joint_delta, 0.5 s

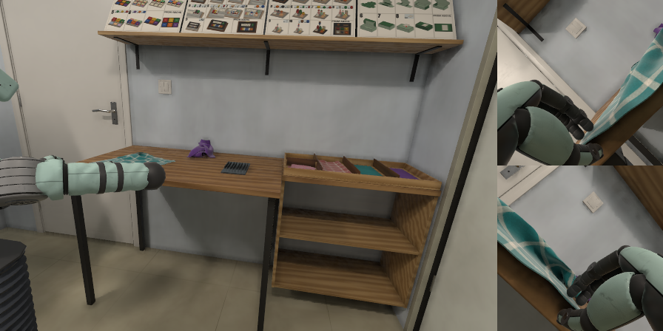R joints 89 65 -77 135 24 -110 134, 611 -135 803, 74 -1 -67, 67 0 74, 15, tips 13 25 105, 18 52 106, 4 53 105. L joints 69 60 -54 134 15 -95 110, 609 121 804, 74 -8 -67, -67 7 -74, 15, tips 13 -25 105, 18 -52 105, 4 -53 105. Torso joints 53. Base. Camera -302 -838 1158, 95 13 -27, 15 -99 6

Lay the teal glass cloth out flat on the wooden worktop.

R503503507503508500495485t500511500i500488499m500489500 L504501507503512496496485t500491500i500509500m500510500 B500500500
